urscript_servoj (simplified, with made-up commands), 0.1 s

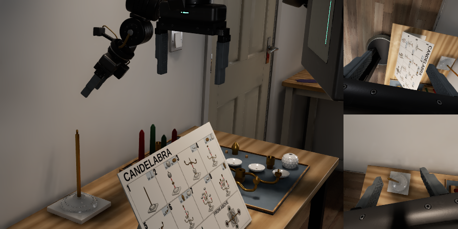R joints 105 10 -126 86 -55 -21 -5, 697 -144 1149, 60 -9 -79, -15 -99 1, 76. L joints 139 42 -121 126 -73 30 -130, 419 296 1307, 0 0 -100, 87 -50 0, 110. Torso joints 930. Camera 399 1167 1507, 5 -95 -31, -100 -7 3
right: servoj([1.8367, 0.1726, -2.1929, 1.5051, -0.9571, -0.3582, -0.0915])
right: rq_move(80)
left: servoj([2.4178, 0.7297, -2.1143, 2.2075, -1.2661, 0.5256, -2.2753])
left: rq_move(0)
set_torso([0.930])

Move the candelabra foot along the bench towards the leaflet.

right: servoj([1.7770, 0.3140, -2.2350, 1.5251, -0.5432, -0.3386, -0.6816])
right: rq_move(173)
